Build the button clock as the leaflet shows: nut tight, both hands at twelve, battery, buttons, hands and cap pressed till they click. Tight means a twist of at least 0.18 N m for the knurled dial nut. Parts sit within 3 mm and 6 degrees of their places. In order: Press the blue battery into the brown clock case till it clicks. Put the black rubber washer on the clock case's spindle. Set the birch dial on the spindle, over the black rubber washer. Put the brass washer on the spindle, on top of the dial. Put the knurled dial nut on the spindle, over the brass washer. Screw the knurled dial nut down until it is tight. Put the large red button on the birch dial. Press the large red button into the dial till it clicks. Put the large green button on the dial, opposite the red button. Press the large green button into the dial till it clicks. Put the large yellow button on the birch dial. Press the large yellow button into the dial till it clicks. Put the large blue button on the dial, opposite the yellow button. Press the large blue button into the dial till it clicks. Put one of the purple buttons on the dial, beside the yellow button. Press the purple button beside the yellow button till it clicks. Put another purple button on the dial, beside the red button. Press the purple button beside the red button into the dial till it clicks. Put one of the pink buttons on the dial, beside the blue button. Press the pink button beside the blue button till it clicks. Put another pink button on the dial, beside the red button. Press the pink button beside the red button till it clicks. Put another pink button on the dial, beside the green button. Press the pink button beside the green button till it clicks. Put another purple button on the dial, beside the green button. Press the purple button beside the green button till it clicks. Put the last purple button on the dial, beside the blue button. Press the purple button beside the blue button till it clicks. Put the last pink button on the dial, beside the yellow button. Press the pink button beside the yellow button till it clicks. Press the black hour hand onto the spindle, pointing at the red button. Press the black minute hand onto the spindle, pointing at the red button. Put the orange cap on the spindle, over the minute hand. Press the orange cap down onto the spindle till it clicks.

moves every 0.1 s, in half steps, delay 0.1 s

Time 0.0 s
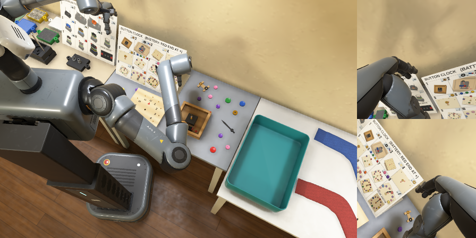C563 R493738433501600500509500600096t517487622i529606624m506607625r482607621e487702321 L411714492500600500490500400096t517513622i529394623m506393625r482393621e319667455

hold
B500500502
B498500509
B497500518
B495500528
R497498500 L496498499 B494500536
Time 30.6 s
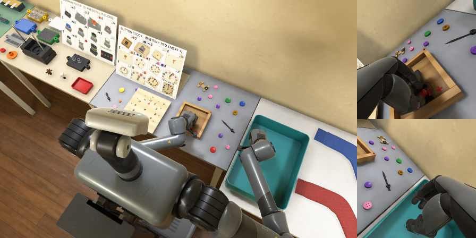C563 R573782364500600500524500597032t517523623i526571625m506571624r485572621e567719251 L502806399500600501457501410010t517467623i525440624m506441624r487460566e408754344

L500512500t500496500i500504500m500505500
L500516500i500505500m500504500
L501516502t500501500i500499500m500499500
L498518501t501494498i500502499m500502499r500500499
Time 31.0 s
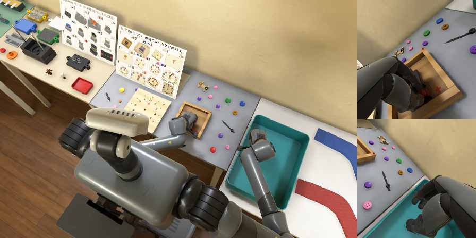C563 R573782364500600500524500597032t517523623i526571625m506571624r485572621e567718251 L503808399500600501457501410004t516465624i524444625m506445625r487460567e408754344

L498516501r500500498
L498514501
Lt501496499r500500498
hold
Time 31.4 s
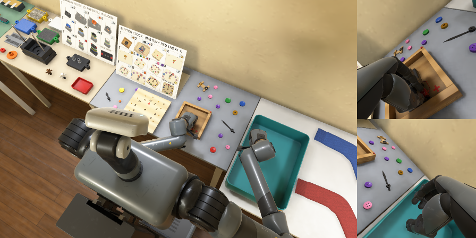C563 R573782364500600500524500597032t517523623i526571625m506571624r485572621e567719251 L503809399500600501457501410002t517464623i524445624m506445624r487459565e408754344

hold
L496516501
L496522501
L496524501
hold
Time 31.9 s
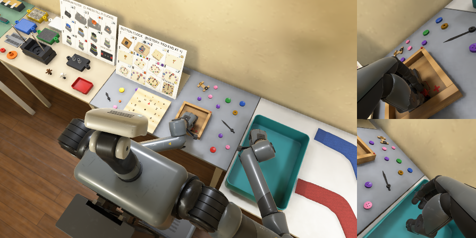C563 R573781364500600501524499597032t517523623i526571625m506571624r485572621e567718251 L503809399501600502457503410002t517464623i524445624m506446624r487459564e408754344

hold
L496502501
L496476501
L499442502t500496499i500501500m500504498
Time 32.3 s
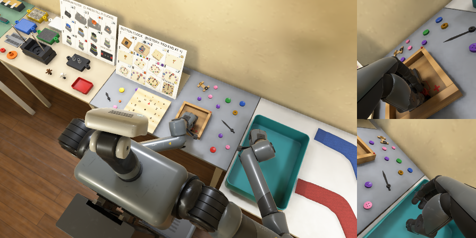C563 R573782364500600500524500597032t517523623i526571625m506571624r485572621e567719251 L502807399500600501457501410000t518461622i524445624m506447624r487460564e408754343

L499416498t500496499m500502499e498498507
L499424496t500496499i500502499r500500499
L499446498t499503502i500500501m500499502r500500503
L500474500t499501502i500503501m500501502
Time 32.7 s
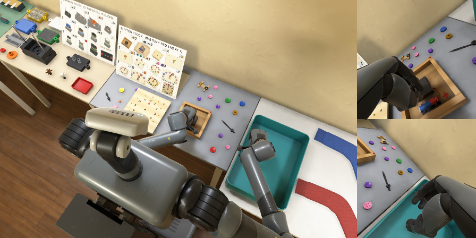C563 R573782364500600500524500597032t517523623i526571625m506571624r485572621e567718251 L502792398500600501457501410000t517459622i524446624m506448623r487460564e408754344

Lt499500501m500501501
Lt500497499i500502499
L500500500t502484494i499509496m500508496r500500498
Lt502481492i499511495m500510495r500500497
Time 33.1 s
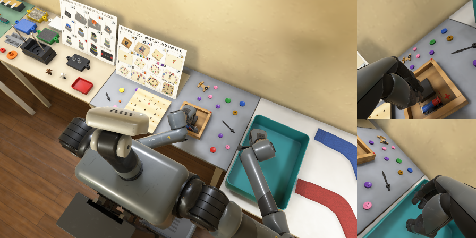C563 R573782364500600500524500597032t517523623i526571625m506571624r485572621e567718251 L502791399500600500457500410000t517459623i524448624m506449624r487459566e408754344

Lt502487496i500502500m500506497
Lt501510503i502482504m500512482r500500499
Lt499528504i503467503m500512465r500500501
Lt497545501i504455499m500505456r500500502
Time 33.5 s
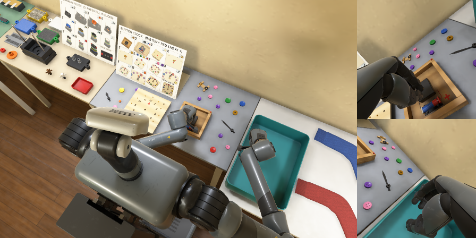C563 R573782364500600500524500597032t517523623i526571625m506571624r485572621e567719251 L502791399500600500457500410002t518466625i525433628m506461607r487460564e408754344

Lt498538499i503464497m500495468r500500503
Lt501529497r500500502
Lt502516497i501490498
Lt501511498
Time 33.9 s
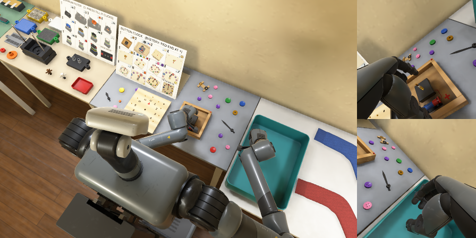C563 R573782364500600500524500597032t517523623i526571625m506571624r485572621e567719251 L502791399500600500457500410064t516507624i529397624m506456575r487460567e408754344

hold
hold
hold
hold
R500498500e504502499 L500498500e501506502
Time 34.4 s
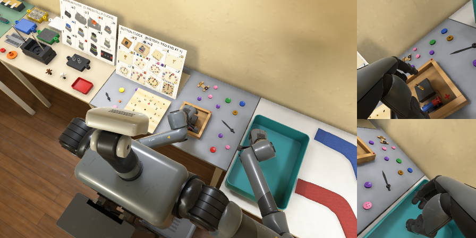C563 R573782364500600500524500597032t517523623i526571625m506571624r485572621e567719251 L502791399500600500457500410070t517513622i529397624m506456575r487460567e408754344

Re506504498 Le501514504
Re506508498 Le503520503
Re508510498 Le503522503
Re508512498 Le505526503
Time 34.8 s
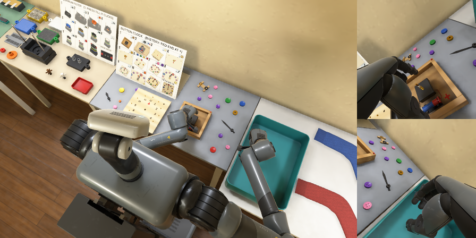C563 R573782364500600500524500597032t517523623i526571625m506571624r485572621e568720251 L502791399500600500457500410070t517513622i529397624m506456575r487460567e408756345

Re508514498 Le507532502
R500498500e510516497 Le507536504
Re510518499 Le508538506
R501498502e510518499 L500498500e510540508
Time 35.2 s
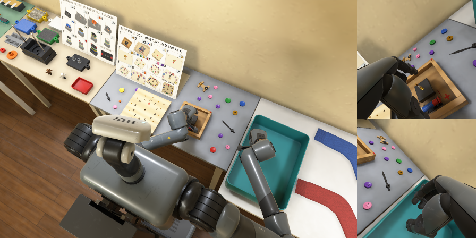C563 R573782364500600500524500597032t517523623i526571625m506571624r485572621e570723250 L502791399500600500457500410070t517513622i529397624m506456575r487460567e409763346

Re510520499 Le512540507
Re510518499 Le512540507
Re510518499 Le514540507
Re508518500 Le515540509
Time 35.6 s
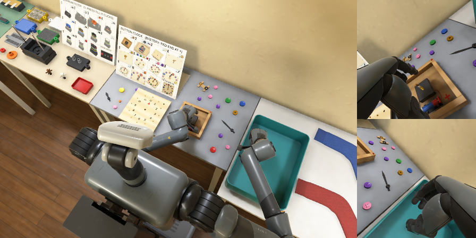C563 R573782364500600500524500597032t517523623i526571625m506571624r485572621e572727250 L502791399500600500457501410070t517513622i529397624m506456575r487460567e411772347

Re508520500 Le515540509
Re508520500 Le517540510
R499500502e509520502 Le517540510
Re509520502 Le519538509
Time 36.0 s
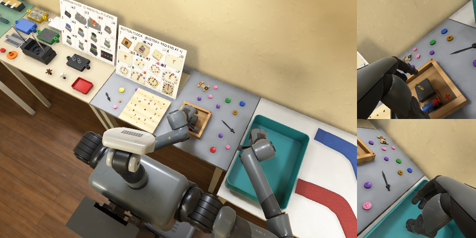C563 R573782364500600500524500597032t517523623i526571625m506571624r485572621e574731250 L502791399500600501457501410070t517513622i529397624m506456575r487460567e415780349

Re506518500 Le517534510
Re504514501 Le515528509
Re504512501 L500502500e512522507
Re502512501 Le510518506
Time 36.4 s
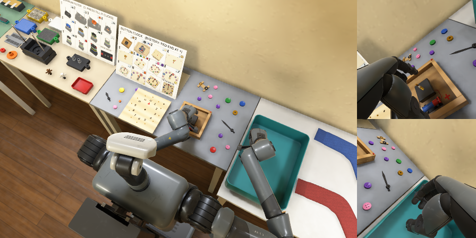C563 R573782364500600500523500597032t517523623i526571625m506571624r485572621e575736250 L502791399500600500457500410070t517513622i529397624m506456575r487460567e419789351

Re502510501 Le507514504
R500502500
hold
hold
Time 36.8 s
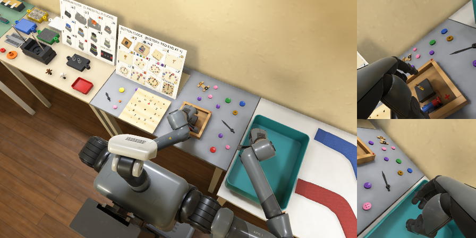C563 R573782364500600500523500597032t517523623i526571625m506571624r485572621e575737250 L502791399500600500457500410070t517513622i529397624m506456575r487460567e420791352

hold
L507506519500502500500t501497501i500503501e498498525
L515512542500504500500t500492502i499508501e493490553
L525518570500504500500t500489501i499511500e493476576
L533522593500506500500t500487500i499510499e505470573
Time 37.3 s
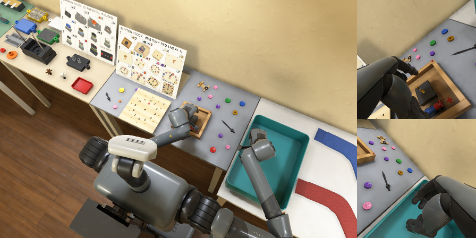C563 R573782364500600500523500597032t517523623i526571625m506571624r485572621e575737250 L505793405500600500455500411062t517508623i528403626m506456575r487460567e419788362

L538524606499506498500t500488495i499509494e520470559
L541526609499506498500t500488489i499511487
L542526611502508499500t500487485i499512485
L542526611501508498500t500489488i499510489
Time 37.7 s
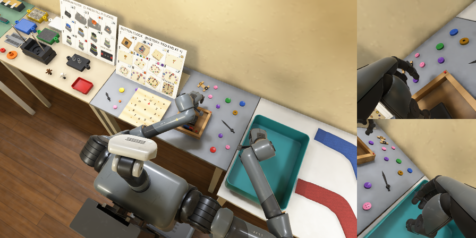C563 R573782364500600500523500597032t517523623i526571625m506571624r485572621e575737250 L513798428499600500451499413037t517491617i527418616m506456575r487460567e425781374

L542528611501506498500t500489494i499510496
L541528609501506498500t500496500i500500499
L540528603501506498500t501492498i500508497m500500498r500500498
L537530592501506498500t500497499i500504499m500500499r500501500e549436543
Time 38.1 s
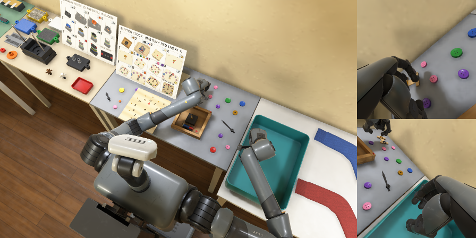C563 R573782364500600500523500597032t517523623i526571625m506571624r485572621e575737250 L522805452499600499447499415022t517480609i526426609m506456575r487460567e437770384

L526532568i500504500m500500501e534444534
L512528544504502499500i500499501m500500501r500500501e524466519
L505518519t500495499i499506498m500500499r500499499
Lt500501500i500500501m500500499r500499500
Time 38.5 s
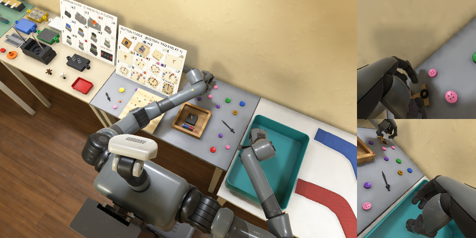C563 R573782364500600500523500597032t517523623i526571625m506571624r485572621e575737250 L526810464499600499445499417017t517477607i526431608m506456575r487460567e442762389

Lt500498500i500503500
Lt500502501i500497502m500500501
L500504500
L501520502
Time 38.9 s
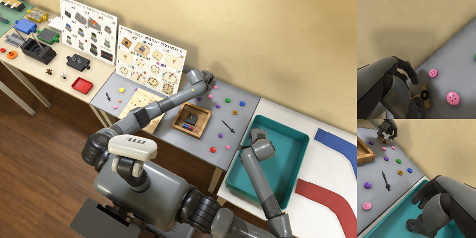C563 R573782364500600500523500597032t517523623i526571625m506571624r485572621e575737250 L527811465500600500445500417014t517475607i526433609m506456574r487459567e443761389

L502534501i500499500
L500538500
L500532500
L500518500
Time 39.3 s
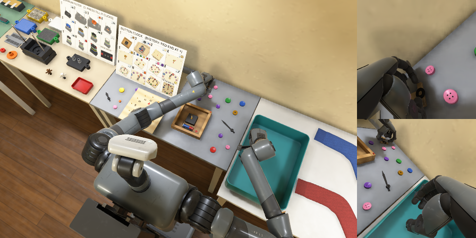C563 R573782364500600500523500597032t517523623i526571625m506571624r485572621e575737250 L527818465499600500445500417016t517476608i526431609m506456575r487459567e445762387

L498510499
hold
L498510501498500501500
hold
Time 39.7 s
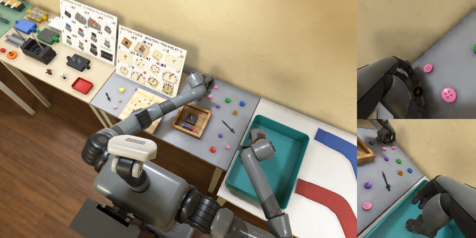C563 R573782364500600500523500597032t517523623i526571625m506571624r485572621e575737250 L527818465500600501444501417016t517476607i526431609m506456575r487459567e445762387

hold
L499506498t500498501i500502501
L499502498t500495501i500504501
Li500505500
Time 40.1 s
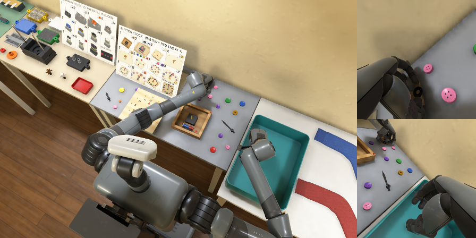C563 R573782364500600500523500597032t517523623i526571625m506571624r485572621e575737250 L527818465500600500444500417013t517475608i526433609m506456575r487459567e445762387

Li499505500
Lt500498500i500505500
L498502501i500505500
Lt500498500i500505500
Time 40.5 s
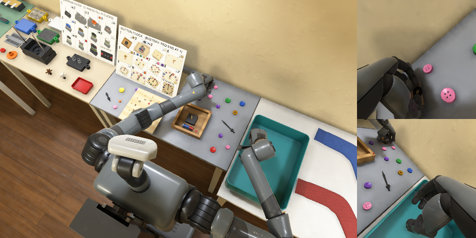C563 R573782364500600500523500597032t517523623i526571625m506571624r485572621e575737250 L527818464500600500444500417007t517471608i525438609m506456575r487459567e445762387

Lt500502500i500501500
Lt500499498i500502498m500500498r500500499
Lt501498498i500503497m500500497r500500497
Lt501496499i500504499
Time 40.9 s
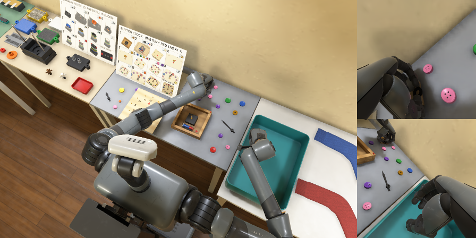C563 R573782364500600500523500597032t517523623i526571625m506571624r485572621e575737250 L527818465500600500444500417007t517472607i525439608m506456573r487459566e445762387

Li500504499m500500497r500500497
Lm500500497r500500497
Lm500500497
Lm500500497r500500497
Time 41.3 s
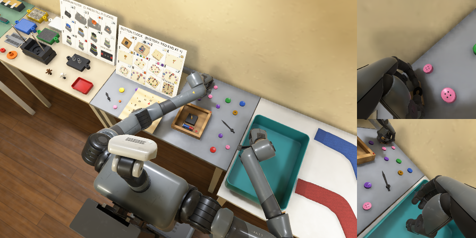C563 R573782364500600500523500597032t517523623i526571625m506571624r485572621e575737250 L527818465500600500444500417007t517471608i525439609m506456569r487459562e445762387

hold
Lm500500497r500499497
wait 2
L498500501
hold
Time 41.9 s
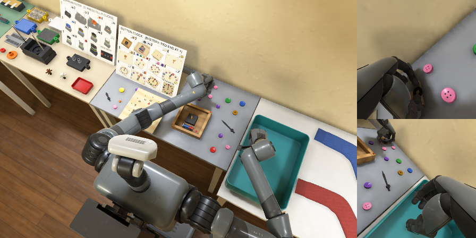C563 R573782364500600500523500597032t517523623i526571625m506571624r485572621e575737250 L527818465500600500444500417007t517471608i525439609m506456566r487458558e444762387

hold
hold
L498476492500508500500
L493446483500518500500
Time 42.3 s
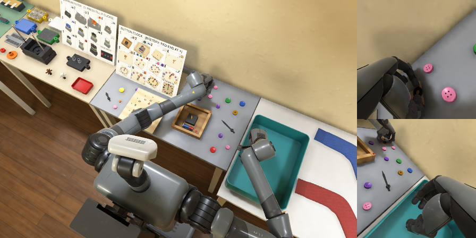C563 R573782364500600500523500597032t517523623i526571625m506571624r485572621e575737250 L527818464499600500444499417007t517471608i525439609m506456566r487458558e443762388

L484418463500528500500
L476404440500538500500
L465418414500548500500e419524505
L455446392498554501500e410528497
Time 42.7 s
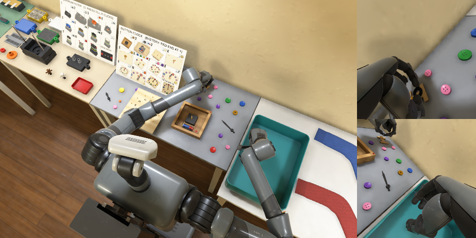C563 R573782364500600500523500597032t517523623i526571625m506571624r485572621e575737250 L523800455500600501426501433007t517471608i525440609m506456566r487458558e429767389

L448476379498556501500
L448494375498554501500
L449504377497550503500
L453508384497548503500
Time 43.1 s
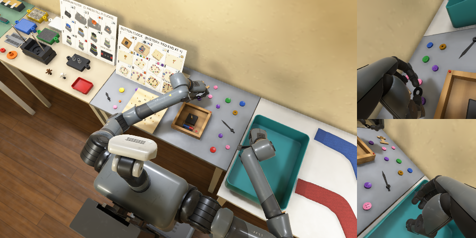C563 R573782364500600500523500597032t517523623i526571625m506571624r485572621e575737250 L514795432501600502407501462007t517471608i525440609m506456566r487458558e414773386

L464518412496540501500
L477526446498526501500
L491520473498514501500
L497508490
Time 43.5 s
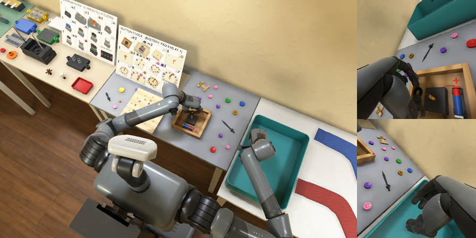C563 R573782364500600500523500597032t517523623i526571625m506571624r485572621e575737250 L506799413500600501401500489007t517471608i525440609m506456566r487458558e402776381

hold
L500500500
L500502500
L500518500
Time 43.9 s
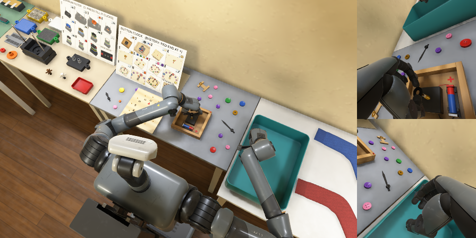C563 R573782364500600500523500597032t517523623i526571625m506571624r485572621e575737250 L505800412500600500400500492007t517471608i525440609m506456566r487458558e402776381

L499534498
L499544498
L500544500
L500538500
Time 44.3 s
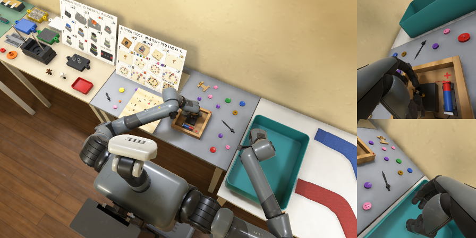C563 R573782364500600500523500597032t517523623i526571625m506571624r485572621e575737250 L505808412500600500400500492007t517471608i525440609m506456566r487458558e401778378

L500526500
L500514500
hold
hold
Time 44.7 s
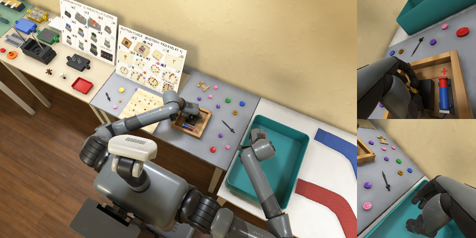C563 R573782364500600500523500597032t517523623i526571625m506571624r485572621e575737250 L505811412500600500400500492007t517471608i525439609m506456566r487458558e401778377

hold
Rt500494500i501506500m500506500r499506500 Lt500498499i500502499
Rt500488500i501511500m500512500r499511500 Lt500499500i500501500
Rt500485500i501515500m500515500r499513500 Lt500501500i500499500
Rr499510500 Lt500502500i500498500
Lt500503500i500497500
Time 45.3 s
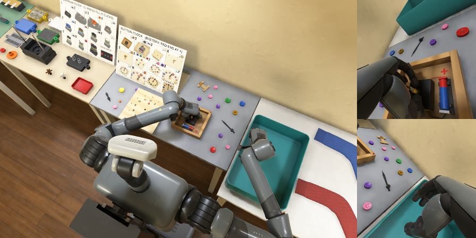C563 R573782364500600500523500597057t517511623i527584625m506584624r484583621e575737250 L505811412500600500400500492007t517472607i525439609m506456566r487458558e401778377

Rt500497500 Lt500504501i500496501
Lt500509500i501487501m500500503r500501503
Lt500516502i502480500m500500506r500501505
Lt500522508i502472506m500500506r500501506
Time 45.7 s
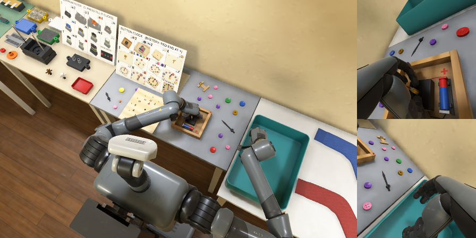C563 R573782364500600500523500597064t517506623i527587625m506587624r484587621e575737250 L505811412500600500400500492016t517477607i526433608m506456567r487459560e401778377

Lt500526513i502475509m500500505r500501505
Lt500524512i501486509m500500503
L492518500t500523508i500501505m500500502r500500502
Li499508503
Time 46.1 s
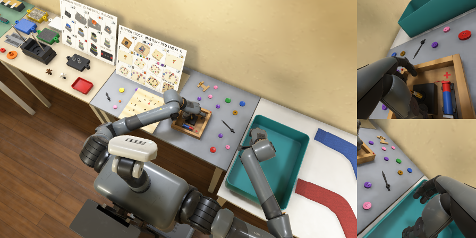C563 R574782364500600500524500597065t517506623i527587625m506587624r484587621e575737250 L507808412501600501400501492040t518487618i528406617m506456573r487460565e402778378

R498500507 L484534502t501521500m500500501
R488494509 L482522503498496501500r500500501
R474486513501502502500 L480496501496492501500t500518498
R447486520501504504500 L476448502497482497500t499496498i500501500
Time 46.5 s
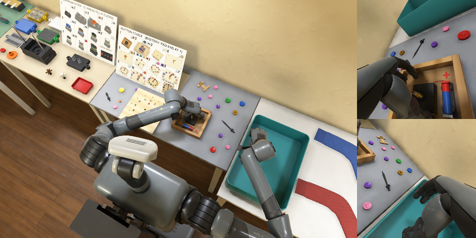C563 R572781365500600500524500597065t517506623i527587625m506587624r484587621e576738251 L505810412498600500401498490055t518507621i527413620m506456575r487460567e401778378

R415492524502506506500 L452428498496470501500t499486498
R392498530503506505500 L420442502494462502500t499486498
R384500537503504505500 L389472517490456501500t499492499
R378500540502504508500 L372494525488452501500e418504439
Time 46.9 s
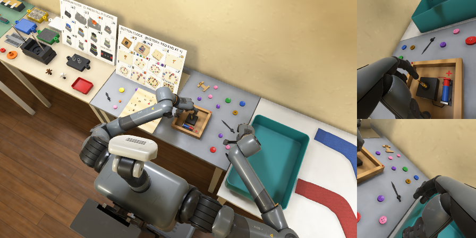C563 R553780371496600502528499596065t517506623i527587625m506587624r484587621e577748263 L492797413499600496406497467044t517495619i527414620m506456575r487460567e389778373

R378500540502506508500 L366502527488452501500t500499500e422502430
R380500540502506506500 L365502527490452501500e427496428
R380502540503504505500 L365500527490452501500
R380502540504504507500e462542607 L366500527488452501500
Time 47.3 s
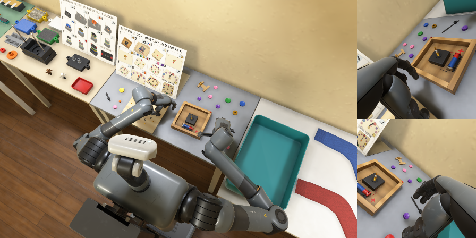C563 R526779380492600504532499595065t517506623i527587625m506587624r484587621e572761286 L463797418502599487424494436042t517494618i527414620m506456575r487460567e373777357

R380500540502504508500e454534609 L365502527488450501500
R380500540502504508500e443530606 L365502527488450501500
R380502538504506507500e433526600 L365502527488452501500
R380502538504506507500e428518596 L366502527490452501500
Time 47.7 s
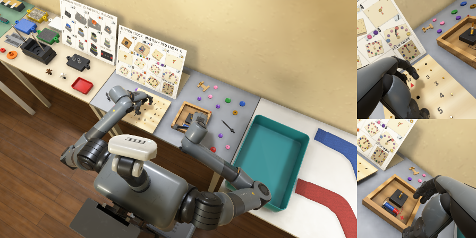C563 R500779388487599506535499594065t517506623i527587625m506587624r484587621e560767309 L434797424509598481452487413042t517494618i527414620m506456575r487460567e365775343

R380502540503504505500 L370506526490452501500
R386516538504504507500 L392514522490460501500
R393538534503506510500 L425526516494470500500
R418568526504506509500e447516520 L460526506496482501500
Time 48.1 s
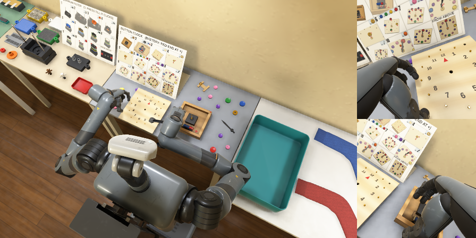C563 R477781396483598508539499592065t517506623i527587625m506587624r484587621e547769323 L411799428515596478479481404042t517494618i527414620m506456575r487460567e363775337

R454594514504506507500e477520490 L486512502498492501500
R485596504504504507500e495522474 L498502501
R498576499
R503548497501502504500
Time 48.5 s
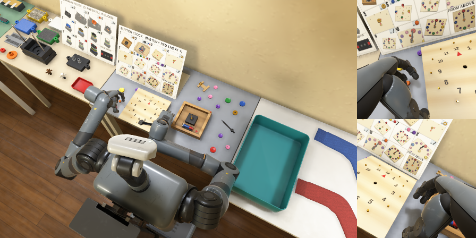C563 R464798400478597511543499590065t517506623i527587625m506587624r484587621e539773323 L406802429518596478487480403042t517494618i527414620m506456575r487460567e364775335

hold
R502504499
hold
hold
R500500500i500501500m500499500
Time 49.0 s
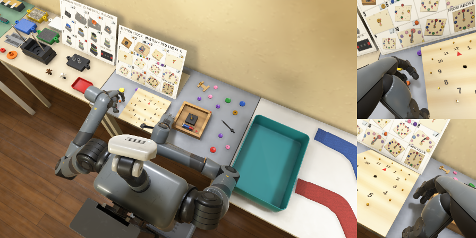C563 R464804399477597512544499590065t517506623i527587625m506587624r484587621e540775321 L406802429517596478486480403042t517494618i527414620m506456575r487460567e364775335

Rt500496501i501505501m500489498r501494499
Rt500489500i501512500m500468482r502473489
Rt500484499i501515500m500461464r503456467
Rt500485498i501512499m500470459r502462451
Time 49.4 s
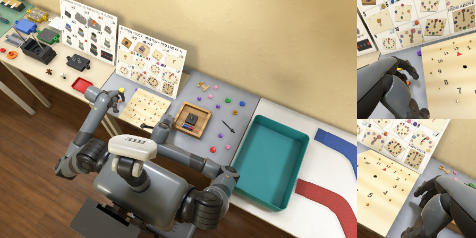C563 R464804399477597512544499590065t517496624i528598625m506557607r486559609e540775321 L406802429517596478486480403042t517494618i527414620m506456575r487460567e364775335

Ri500507499r501481458
hold
Rm500499494r500500492
Rm500500495
